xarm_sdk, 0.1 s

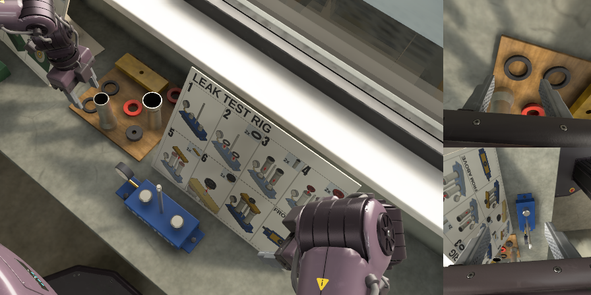R 421 -299 334, 1 34 -94, -100 3 0, 75. L 499 290 67, 4 -17 -98, 98 21 0, 62. Base. Camera 196 -275 970, 40 21 -89, 61 -79 10
right.set_servo_cartesian([420.9, -299.2, 334.1, 179.8, 19.8, -91.9])
right.set_gripper_position(580)
left.set_servo_cartesian([498.8, 290.5, 67.5, 179.8, 10.1, 102.4])
left.set_gripper_position(476)
base.move(0.0, 0.0, 0.0)

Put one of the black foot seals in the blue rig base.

right.set_servo_cartesian([421.2, -299.1, 334.1, 179.8, 19.7, -91.9])
left.set_servo_cartesian([499.8, 290.4, 61.7, 179.7, 10.1, 102.4])
left.set_gripper_position(478)
base.move(0.0, -0.1, 0.0)
